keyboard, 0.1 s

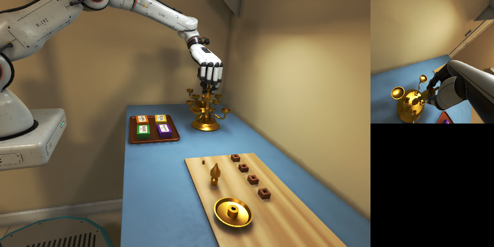R 115 218 903, 2 100 -5, 64 -5 -77, 1, tips 14 49 177, 31 79 178, 9 63 100, -14 58 89, -31 58 80. Base. Camera 392, 2 39 92, 100 -5 0

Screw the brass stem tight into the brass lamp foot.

> x1 thumb 1 1 0 index -1 0 0
